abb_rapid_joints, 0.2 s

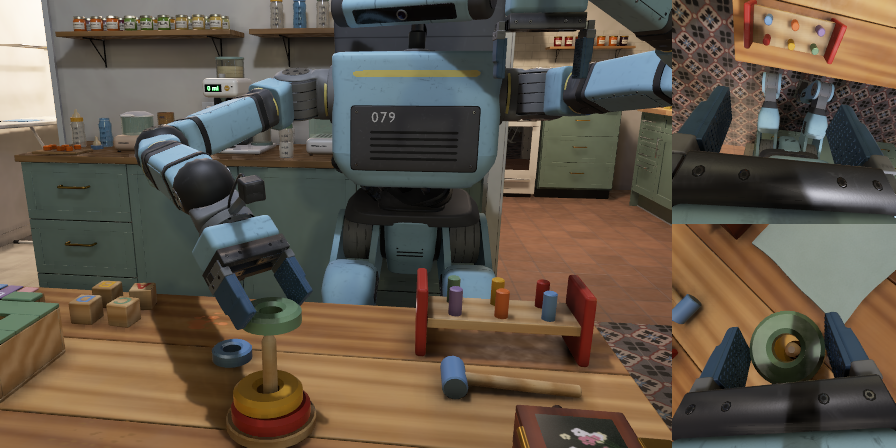R joints 74 29 -75 66 -86 46 -26, 830 -155 160, 45 60 -67, 80 -60 0, 73. L joints 97 30 -68 91 -83 115 -117, 599 166 421, 0 0 -100, 0 -100 0, 94. Torso joints 206. Camera 1405 2 410, -96 -14 -26, -14 99 0
T_ROB_R: MoveAbsJ [74.4,29.0,-75.1,65.9,-86.5,45.7,-25.8], vmax, fine, tool0;
T_ROB_R: g_MoveTo 72.7;
T_ROB_L: MoveAbsJ [96.6,30.2,-68.0,90.9,-83.3,115.1,-116.7], vmax, fine, tool0;
T_ROB_L: g_MoveTo 94.0;
Set_torso [205.9];

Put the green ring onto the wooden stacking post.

T_ROB_R: MoveAbsJ [74.0,29.0,-75.1,65.8,-86.5,45.4,-26.0], vmax, fine, tool0;
T_ROB_R: g_MoveTo 62.7;
